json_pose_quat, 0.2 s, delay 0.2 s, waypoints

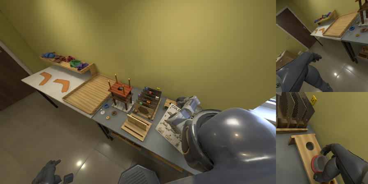R 419 -655 102, -4 -9 -100, 94 -35 -1, 71, tips 15 4 124, 24 89 126, 6 90 125, -10 40 66, -22 39 59. L 298 296 254, 12 4 -99, -95 -28 -13, 96, tips 15 12 123, 21 -106 124, 4 -106 125, -13 -107 122, -28 -104 102. Base. Head -26 46. Camera 105 -37 863, 63 -30 -72, -44 -90 0
{"right": {"position": [0.419, -0.655, 0.102], "rotation": [0.025, 0.821, 0.569, -0.041], "gripper": 0.071, "thumb": [0.015, 0.004, 0.124], "index": [0.024, 0.089, 0.126], "middle": [0.006, 0.090, 0.125], "ring": [-0.010, 0.040, 0.066], "little": [-0.022, 0.039, 0.059]}, "left": {"position": [0.298, 0.296, 0.254], "rotation": [0.052, -0.800, 0.597, -0.039], "gripper": 0.096, "thumb": [0.015, 0.012, 0.123], "index": [0.021, -0.106, 0.124], "middle": [0.004, -0.106, 0.125], "ring": [-0.013, -0.107, 0.122], "little": [-0.028, -0.104, 0.102]}, "base": [0.000, 0.000, 0.000], "head": [-0.450, 0.798]}

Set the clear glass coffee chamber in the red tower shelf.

{"right": {"position": [0.419, -0.655, 0.100], "rotation": [0.025, 0.820, 0.570, -0.042], "gripper": 0.065, "thumb": [0.015, 0.009, 0.124], "index": [0.024, 0.086, 0.126], "middle": [0.006, 0.086, 0.125], "ring": [-0.010, 0.040, 0.067], "little": [-0.021, 0.039, 0.059]}}
